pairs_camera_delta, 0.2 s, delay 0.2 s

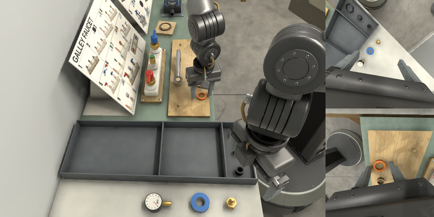R 141 -55 963, 6 62 78, -98 18 -6, 52. L 182 127 551, 7 62 78, 42 69 -58, 110. Camera 761, -7 -62 -78

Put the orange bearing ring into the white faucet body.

R: position x=+1 y=+4 z=+4 rotation rx=-0.1 ry=+0.0 rz=+0.0 | L: position x=+0 y=+0 z=+0 rotation rx=+0.0 ry=-0.1 rz=-0.1
